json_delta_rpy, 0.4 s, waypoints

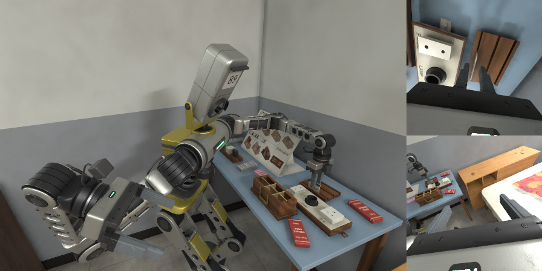R 179 -434 339, 80 38 -46, 46 -88 6, 110. L 488 245 65, 0 0 -100, 63 78 0, 23. Base. Camera 382 -630 628, -44 81 -38, 89 46 -5

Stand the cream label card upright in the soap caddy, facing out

{"right": {"position": {"x": -0.3, "y": -0.2, "z": 0.0}}, "left": {"rotation": {"roll": 0.0, "pitch": -0.1, "yaw": 0.1}, "grip": 0.00}, "base": {"forward": -0.3, "left": 0.0, "turn_left": 0.0}}
